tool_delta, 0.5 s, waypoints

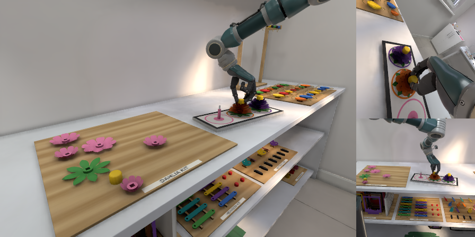R 250 184 715, 0 100 1, 99 0 -15, 16, tips 13 30 124, 24 60 125, 7 62 125, -10 43 56, -22 42 51. Base. Camera 261, -1 35 94, 100 2 0

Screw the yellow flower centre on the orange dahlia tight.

R499500504500500506485t512533486i496484493m499484492r500500500l500500500 B500500500
